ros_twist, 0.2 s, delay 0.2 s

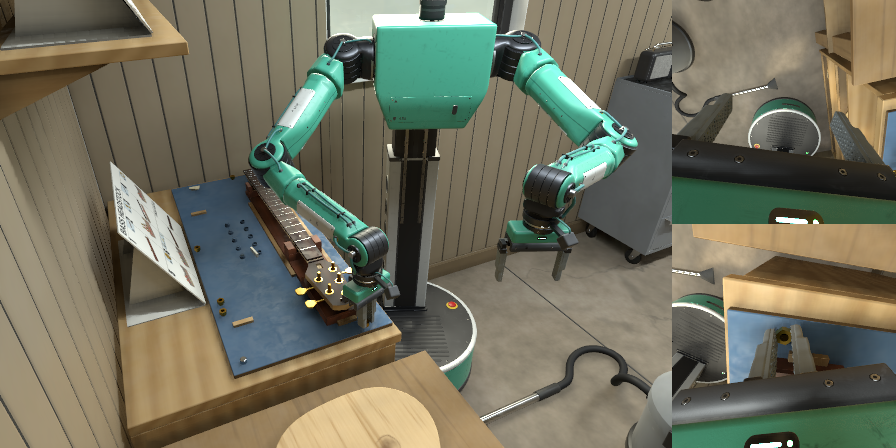R 657 -205 33, 0 0 -100, 68 -73 0, 16. L 702 131 197, 0 0 -100, 0 -100 0, 110. Base. Camera 1524 -257 833, -85 -1 -52, 0 100 -2

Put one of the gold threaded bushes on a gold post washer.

right_twist: {linear: {x: 0.000, y: -0.001, z: 0.104}, angular: {x: 0.00, y: 0.00, z: 0.00}}
right_gripper: {position: 0.000}
left_twist: {linear: {x: 0.000, y: 0.000, z: 0.000}, angular: {x: 0.00, y: 0.00, z: 0.00}}
left_gripper: {position: 0.110}
cmd_vel: {linear: {x: 0.000, y: 0.000}, angular: {z: 0.00}}
